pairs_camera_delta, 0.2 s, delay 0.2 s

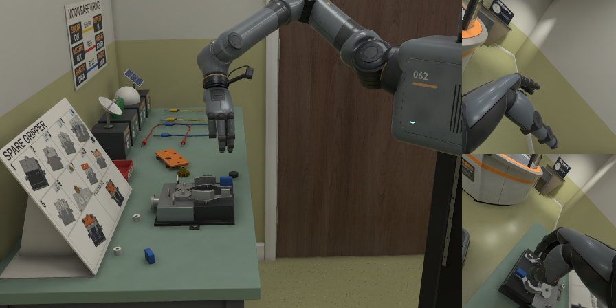R -12 -26 1270, 3 94 33, 6 33 -94, 28, tips 17 24 123, 26 69 125, 6 69 125, -13 40 66. L 418 18 731, -97 19 13, 5 -37 93, 96, tips 17 13 122, 29 -106 123, 6 -107 125, -18 -107 121. Camera 1396, -2 -94 -34

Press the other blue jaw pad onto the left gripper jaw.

R: position x=-1 y=-3 z=-2 rotation rx=+0.0 ry=+0.1 rz=-0.2 thumb thumb_x=+0 thumb_y=+0 thumb_z=+0 index index_x=+0 index_y=+0 index_z=+0 middle middle_x=+0 middle_y=+0 middle_z=+0 ring ring_x=+0 ring_y=+0 ring_z=+1 | L: position x=+0 y=+0 z=+0 rotation rx=+0.0 ry=-0.1 rz=-0.1
